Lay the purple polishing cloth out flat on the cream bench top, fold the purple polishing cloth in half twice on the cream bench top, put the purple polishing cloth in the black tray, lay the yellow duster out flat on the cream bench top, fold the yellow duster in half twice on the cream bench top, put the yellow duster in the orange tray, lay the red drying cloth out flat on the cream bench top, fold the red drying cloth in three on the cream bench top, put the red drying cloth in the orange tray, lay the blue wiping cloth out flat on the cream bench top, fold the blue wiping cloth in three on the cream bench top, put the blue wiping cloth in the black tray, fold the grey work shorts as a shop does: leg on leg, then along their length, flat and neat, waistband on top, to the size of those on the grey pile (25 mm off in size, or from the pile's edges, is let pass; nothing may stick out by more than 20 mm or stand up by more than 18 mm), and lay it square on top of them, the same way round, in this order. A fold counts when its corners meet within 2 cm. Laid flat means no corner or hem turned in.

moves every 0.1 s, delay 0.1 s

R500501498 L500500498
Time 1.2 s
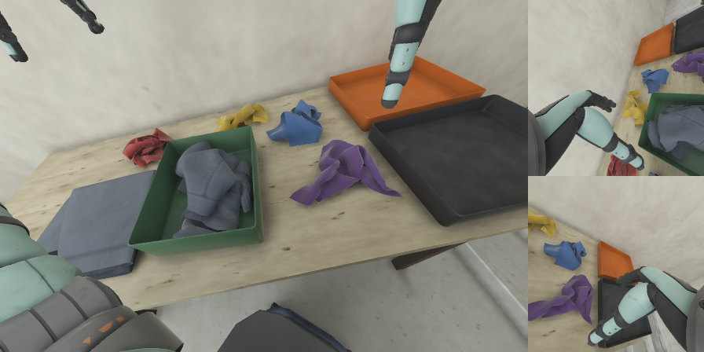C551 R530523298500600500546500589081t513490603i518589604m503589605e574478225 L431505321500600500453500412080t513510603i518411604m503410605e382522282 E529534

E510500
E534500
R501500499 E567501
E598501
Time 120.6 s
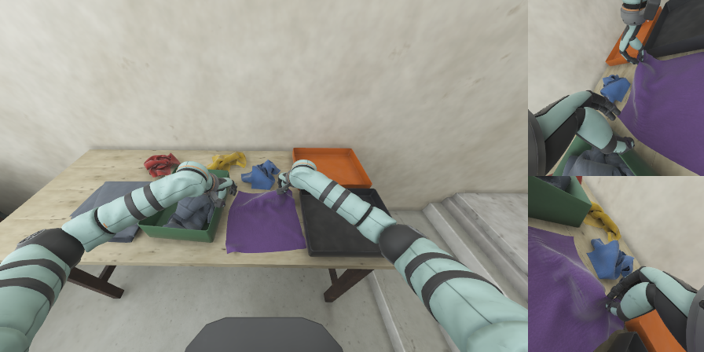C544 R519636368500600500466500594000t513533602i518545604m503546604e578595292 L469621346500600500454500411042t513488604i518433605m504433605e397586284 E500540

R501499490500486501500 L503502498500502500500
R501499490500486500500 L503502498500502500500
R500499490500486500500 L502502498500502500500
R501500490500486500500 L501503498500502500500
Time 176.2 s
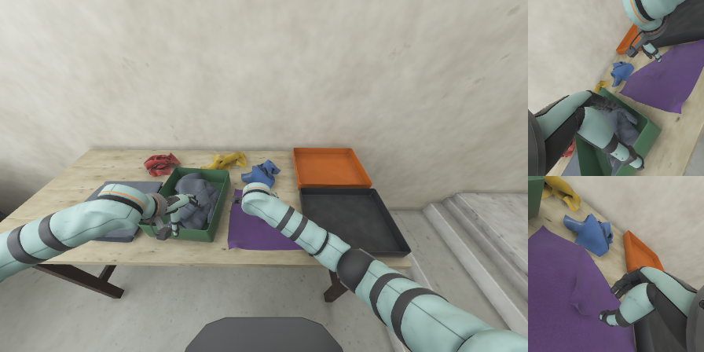C544 R504636344499600499549501587033t513516605i518562605m504562605e554608283 L445610319500600500467500406080t512511603i518411604m503411605e373574258 E500540

R500501500t500502500i500498500m500497500
R498504500500501500500t500505499i500497500m500499500
R494508500500502500500t500502500i500498500m500498500
R490512501501504500500
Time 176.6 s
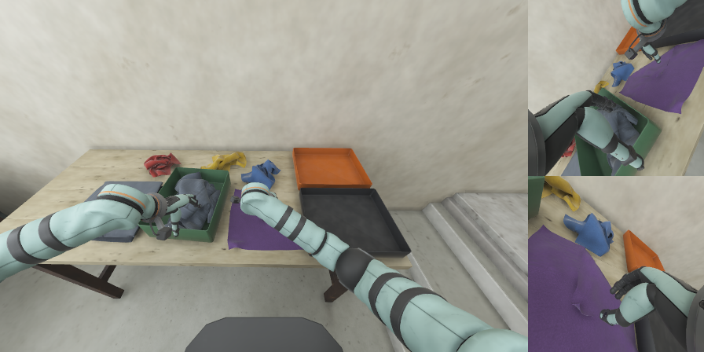C544 R503637345500600499550501586029t513519604i518560605m504561605e553607283 L445610319500600500467500406080t512511603i518411604m503411605e373574258 E500540

R487515502501505500500
R487516503500505500500
R488516503500504500500
R493514502500503500500
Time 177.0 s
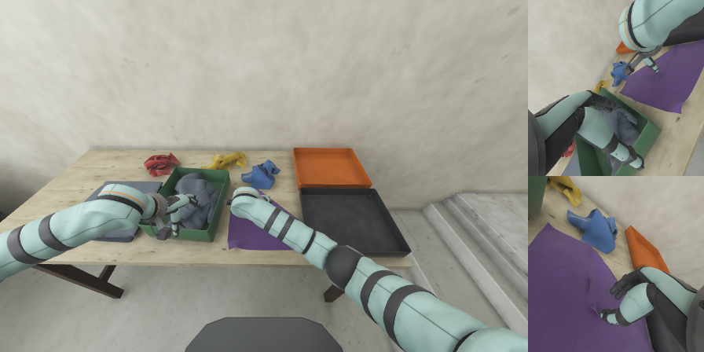C544 R497643346500600499556500583028t513519605i518560605m504560605e547606284 L445610319500600500467500406080t512511603i518411604m503411605e373574258 E500540

R497512500
R499511499
R500511499e502498503
R501509499
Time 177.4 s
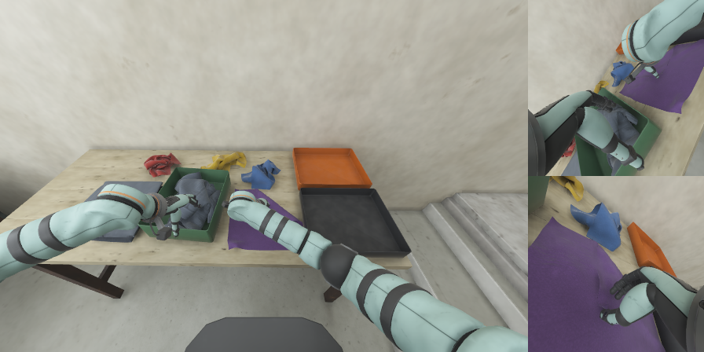C544 R495649346500600499558500581028t513519605i518560605m504560605e544604285 L445610319500600500467500406080t512511603i518411604m503411605e373574258 E500540

R501506500
hold
R500501499
hold
hold
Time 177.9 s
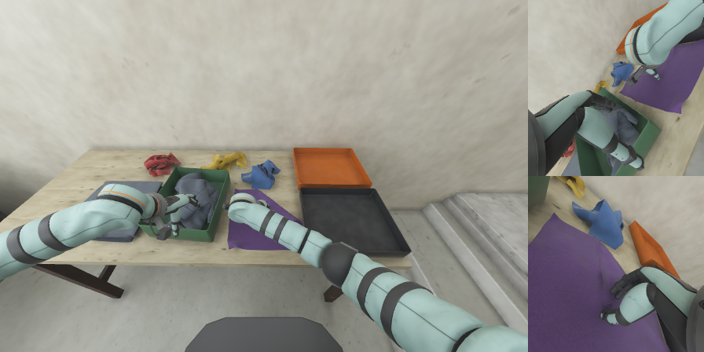C544 R495651346500600499558501581028t513519605i518560605m504560605e544604285 L445610319500600500467500406080t512511603i518411604m503411605e373574258 E500540

R501502499
R502504499
R502505498501500500500
R501504497
hold
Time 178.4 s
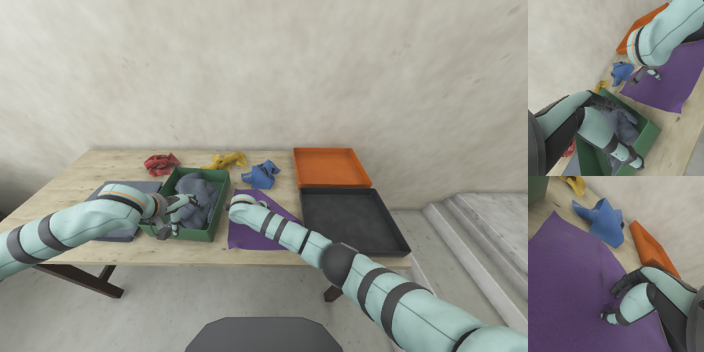C544 R496652346500600500558500581028t513519605i518560605m504560605e544604285 L445610319500600500467500406080t512511603i518411604m503411605e373574258 E500540

hold
hold
Rt500506500i500494500m500495500
Rt500511500i500489500m500489500
Rt500504499i500497500m500499500
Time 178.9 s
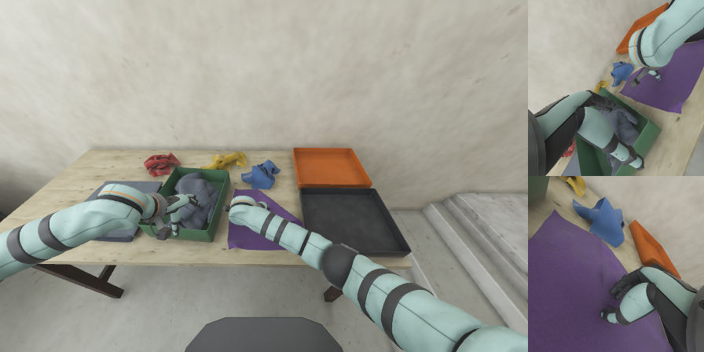C544 R496652346500600500558500581023t513522605i518557606m504557605e544605284 L445610319500600500467500406080t512511603i518411604m503411605e373574258 E500540

Rt500501500i500498500m500499500
Rt500504500i500496500m500496500
Rt500504499i500496499m500497499
Rt500502500i500497500m500498500
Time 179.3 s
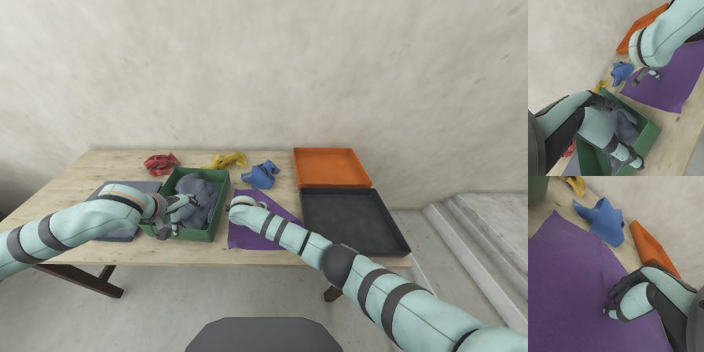C544 R496652346500600500558500581012t513527605i518551606m504552605e544605284 L445610319500600500467500406080t512511603i518411604m503411605e373574258 E500540

Rt500502500i500498500m500499500
Rt500506499i500495499m500498500
Rt500501500i500499500m500499500
Ri500501500m500498500
hold
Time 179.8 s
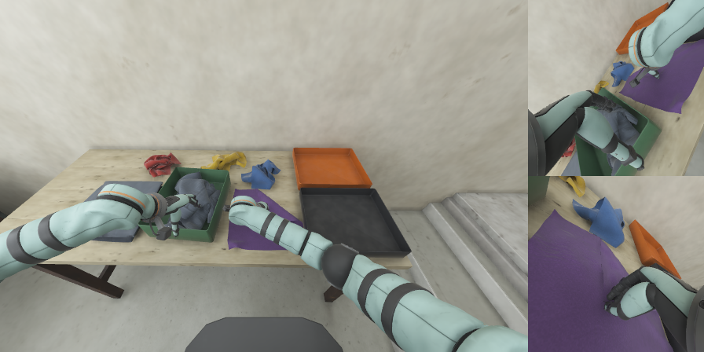C544 R496652346500600500558500581005t513531604i518548605m504550605e544605284 L445610319500600500467500406080t512511603i518411604m503411605e373574258 E500540

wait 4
Rt500504500i500495500m500495500
hold
Rt500505500i500495500m500495500
Rt500505500i500495499m500495500
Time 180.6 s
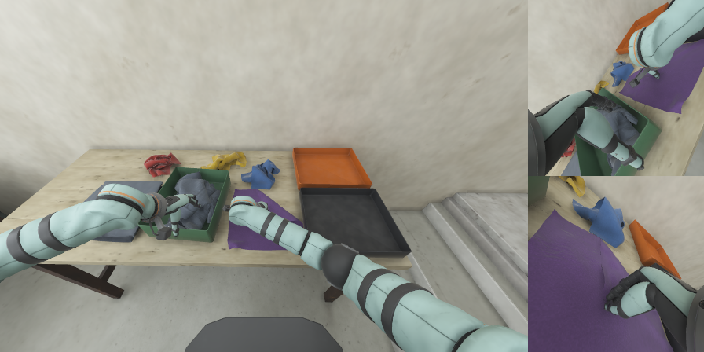C544 R496652346500600500558500581000t513532605i518545606m504545605e544605284 L445610319500600500467500406080t512511603i518411604m503411605e373574258 E500540

Rt500505500i500494499m500495500
Rt500507499m500494499
Ri499498500m500498499
Rt501511497i499495498m500496498
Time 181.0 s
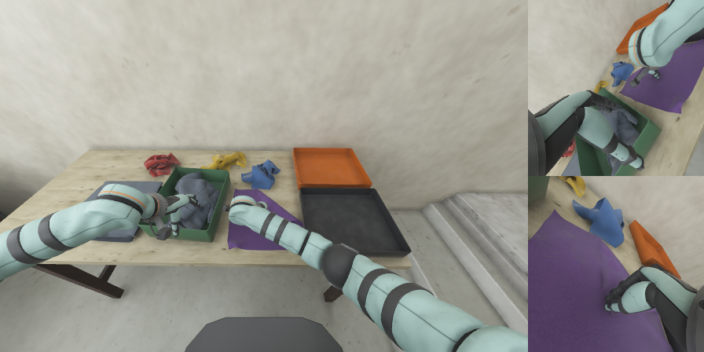C544 R496652346500600500558500581000t512533606i519542606m504541607e544605285 L445610319500600500467500406080t512511603i518411604m503411605e373574258 E500540

Rt502516495i498491497m500494497
Rt502519493i499490496m500493496
Rm501493496
R501501500
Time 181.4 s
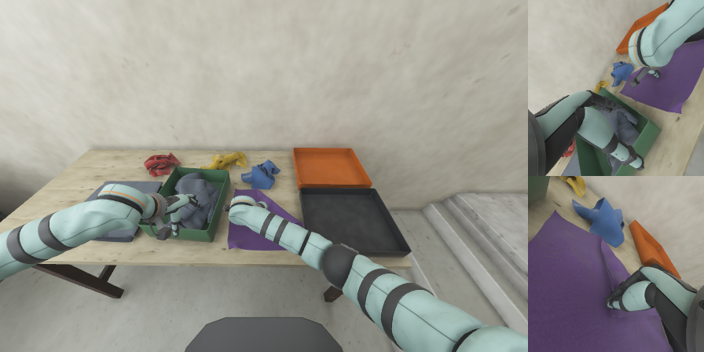C544 R496652346500600500558500581000t512539604i518538604m502540606e544605285 L445610319500600500467500406080t512511603i518411604m503411605e373574258 E500540

R501498500t502513495i498493497
R502496501m501493497
R503493501
R503491502
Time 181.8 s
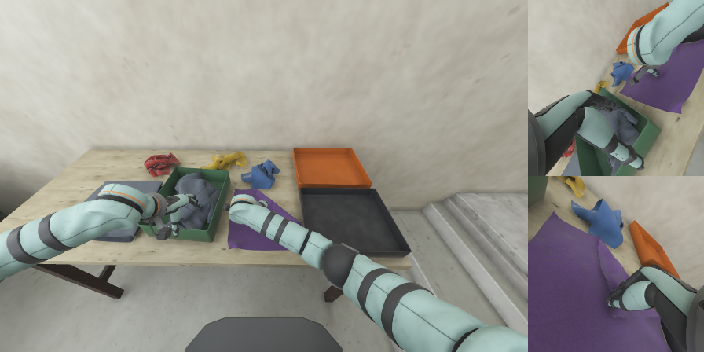C544 R496651346500600500558500581000t512540604i517539604m504541606e544604285 L445610319500600500467500406080t512511603i518411604m503411605e373574258 E500540

R503492502
R503491502
R503491502
R503491502
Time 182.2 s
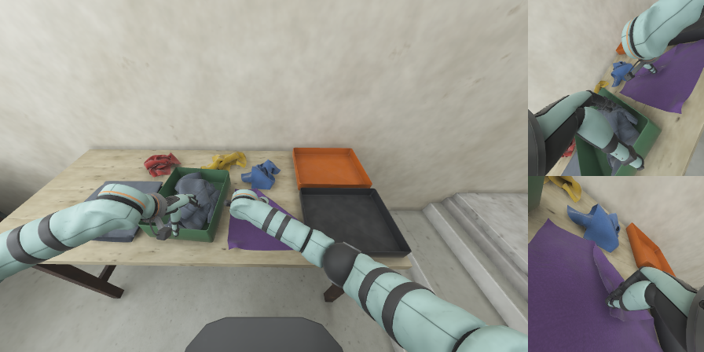C544 R497646348500600500558500581000t512539604i517539604m505540606e545604285 L445610319500600500467500406080t512511603i518411604m503411605e373574258 E500540

R502493501
R501496500499499500500
R501498500
R501500500500500500500
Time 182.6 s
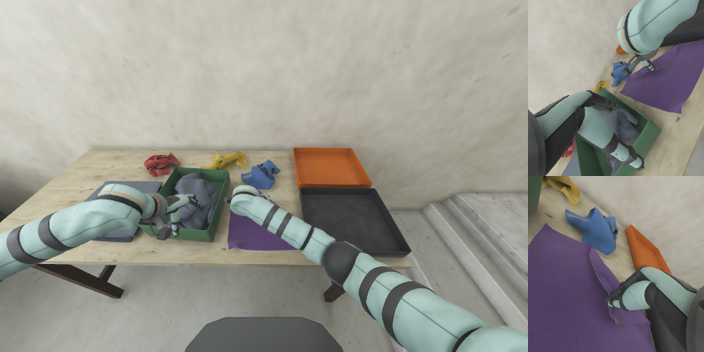C544 R498644348500600499557501582000t512539604i517539604m505540606e545604286 L445610319500600500467500406080t512511603i518411604m503411605e373574258 E500540

hold
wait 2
R501500499
R503498501501500500500
R506496505
